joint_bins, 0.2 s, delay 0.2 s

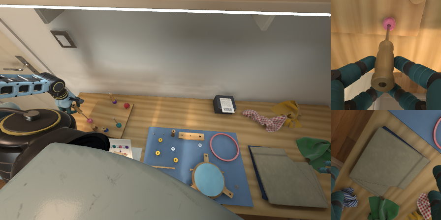R joints 86 94 -88 113 90 -88 -41, 378 -439 333, 0 0 -100, 50 87 0, 112, tips 19 -66 131, 19 66 131, -19 66 131, -19 -66 131. L joints 59 112 -102 96 78 -46 14, 203 666 184, -3 26 -96, -94 -34 -6, 17, tips 18 15 131, 19 -18 130, -19 -6 130, -19 6 130. Torso joints 854. Base. Head 29 57. Camera 113 34 761, 47 26 -84, 48 -88 0

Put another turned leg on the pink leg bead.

128 128 128 128 128 128 128 255 128 128 128 128 128 128 128 128 128 128 128 128 127 125 125 126 128 132 129 6 128 128 128 128 128 128 128 128 128 128 128 128 128 128 128 128 128 128
